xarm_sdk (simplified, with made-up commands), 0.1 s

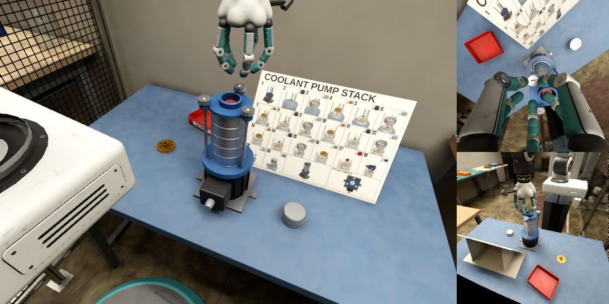R 518 -82 356, 0 0 -100, -100 -2 0, 37, tips 0 -26 147, 25 -8 146, 16 21 146, -16 21 147, -25 -8 146. Base. Camera 34 -304 584, 66 33 -68, 48 -88 3
arm.set_servo_cartesian([518.1, -81.9, 356.1, -180.0, 0.1, -88.7])
arm.set_gripper_position(198)
arm.move_thumb(0.0, -26.4, 146.6)
arm.move_index(25.1, -8.0, 146.4)
arm.move_middle(15.6, 21.4, 146.5)
arm.move_ring(-15.8, 21.3, 146.5)
arm.move_little(-24.8, -7.9, 146.4)
base.move(0.0, 0.0, 0.0)

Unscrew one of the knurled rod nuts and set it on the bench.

arm.set_servo_cartesian([517.8, -82.2, 349.8, -180.0, 0.1, -88.7])
arm.set_gripper_position(200)
arm.move_thumb(0.0, -26.1, 146.7)
arm.move_index(25.4, -8.0, 146.6)
arm.move_middle(15.3, 21.9, 146.7)
arm.move_ring(-16.1, 21.3, 147.0)
arm.move_little(-25.1, -7.9, 146.6)
base.move(-0.1, -0.2, 0.0)
